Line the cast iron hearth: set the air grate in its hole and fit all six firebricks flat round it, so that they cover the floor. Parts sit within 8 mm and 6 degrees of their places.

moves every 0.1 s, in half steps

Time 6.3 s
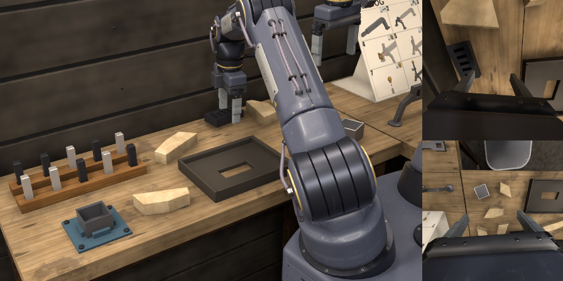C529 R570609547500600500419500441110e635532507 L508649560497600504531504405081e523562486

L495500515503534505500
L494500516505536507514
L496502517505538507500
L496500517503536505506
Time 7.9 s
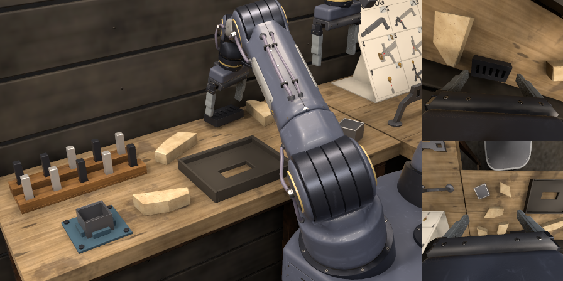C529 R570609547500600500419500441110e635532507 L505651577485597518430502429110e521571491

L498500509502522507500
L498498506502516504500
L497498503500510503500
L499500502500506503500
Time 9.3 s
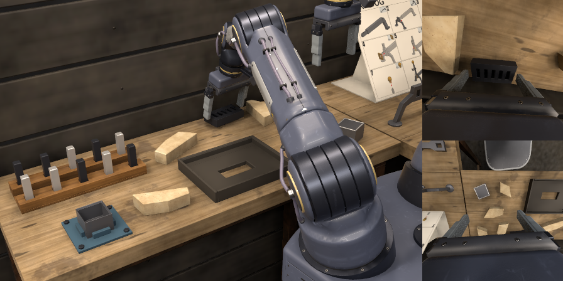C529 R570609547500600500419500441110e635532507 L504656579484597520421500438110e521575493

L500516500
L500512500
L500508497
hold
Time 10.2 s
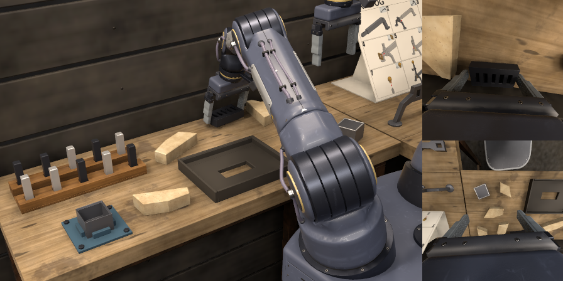C529 R570609547500600500419500441110e635532507 L504659580484597520421500439110e521577494

L500498497
hold
hold
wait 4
L500488497
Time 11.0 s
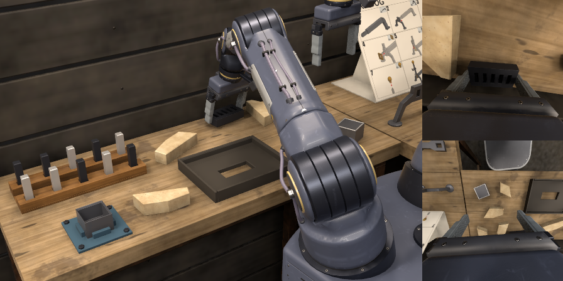C529 R570609547500600500419500441110e635532507 L504659579484597520421499439098e521577494

L500476497
L500458497
L501446493
L501442477502502501500
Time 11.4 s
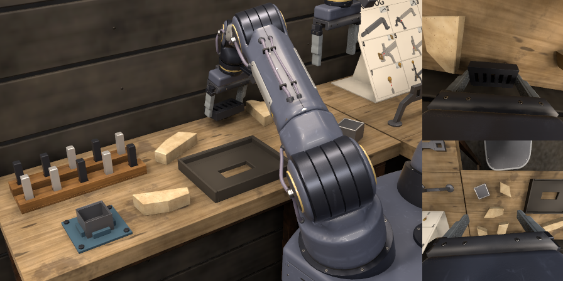C529 R570609547500600500419500441110e635532507 L504653579484597520421499439098e521574492

L500446460
L503462442500502500500
L505480433500504500500
L504490425500504500500e482446450
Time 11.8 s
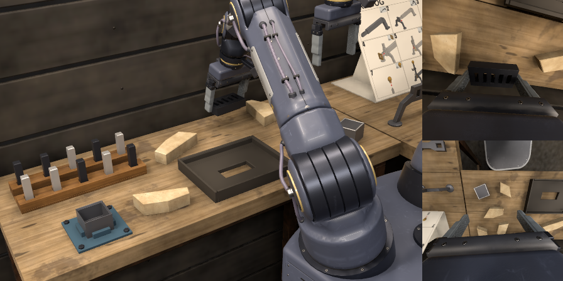C529 R570609547500600500419500441110e635532507 L505646568484597521419499441098e519560483

L504492422500504500500
L505494423
L508494426500504500500
L508496423
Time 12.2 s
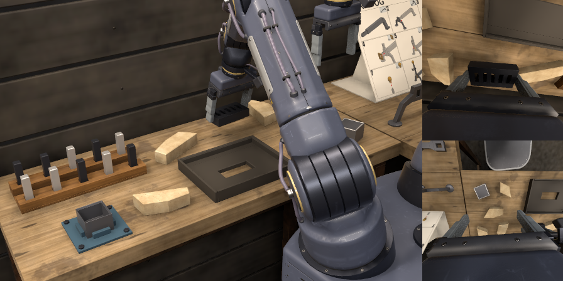C529 R570609547500600500419500441110e635532507 L506646552485597521418500443098e517549471

L504494425498504499500
L506494426
L506494426499502502500
L507496427499504502500
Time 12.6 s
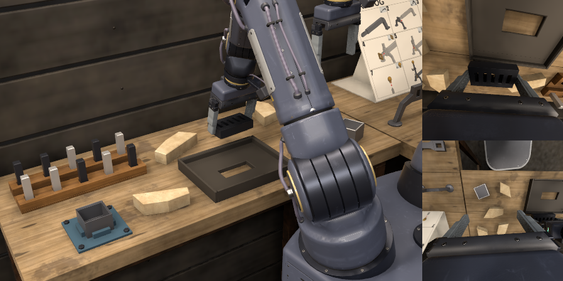C529 R570609547500600500419500441110e635532507 L507646535485597521416499445098e517542460

L508498426500504500500
L507502424500504500500
L507504427500504500500
L508506433
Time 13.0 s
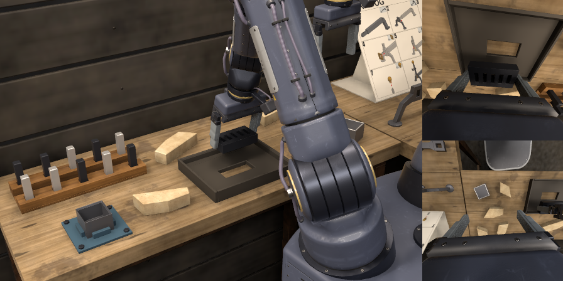C529 R570609547500600500419500441110e635532507 L509648519486597522415499448098e517537450

L507506443499502502500
L505504457
L502500473500502500500
hold
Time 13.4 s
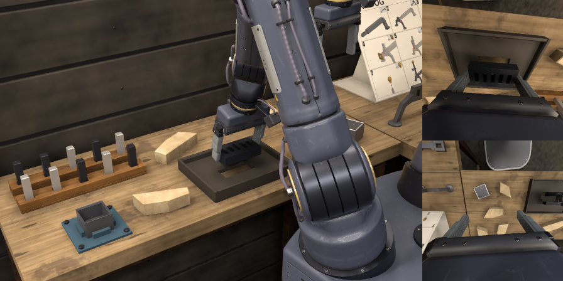C529 R570609547500600500419500441110e635532507 L510650510486597522414499449098e517535445

L501494496
hold
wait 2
L500496497
L500500497
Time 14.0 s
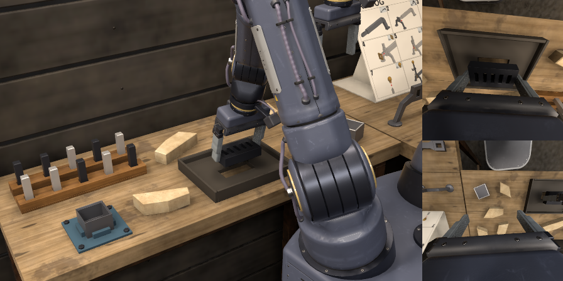C529 R570609547500600500419500441110e635532507 L509650510486597522414499449098e517535445

L500504497
L501508498
L501510498
L501512498
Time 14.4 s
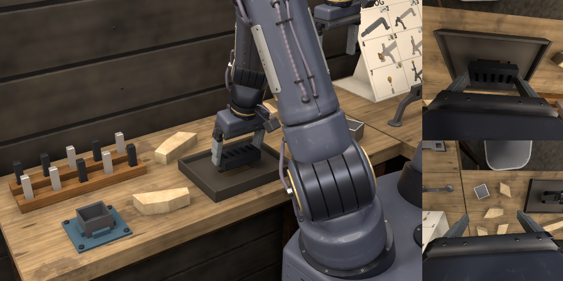C529 R570609547500600500419500441110e635532507 L509653510486597521414499449098e517536447

L500512497
L501510496
L500510497
L500508500
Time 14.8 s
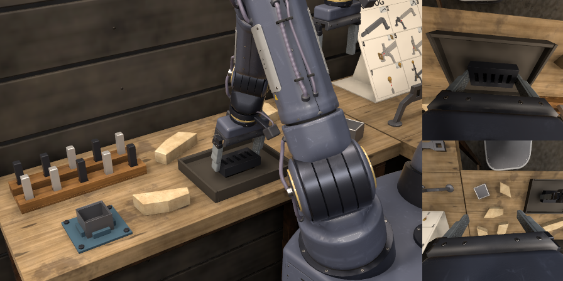C529 R570609547500600500419500441110e635532507 L509656510486597521414499449098e518537450

L500506500
L500504497
L500500497
L501498498
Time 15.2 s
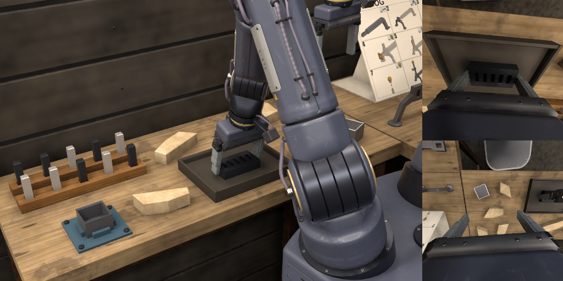C529 R570609547500600500419500441110e635532507 L509658510487597522414499449098e517537452

hold
hold
L500502497500500500514
hold
hold
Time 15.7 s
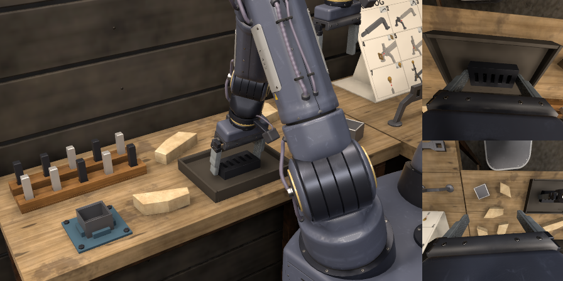C529 R570609547500600500419500441110e635532507 L509658510487597522414499450110e517537452

hold
hold
hold
L501492498
L501482498
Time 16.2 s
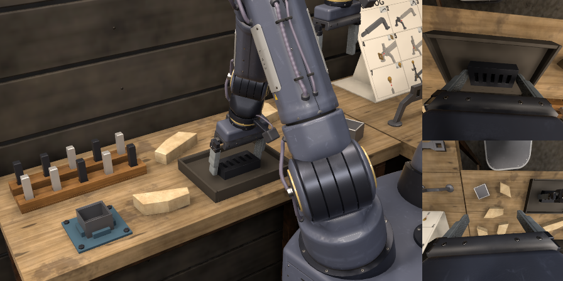C529 R570609547500600500419500441110e635532507 L509657510487597522414499449110e517537452

L500472497
L501466496
L501464498
L501464498
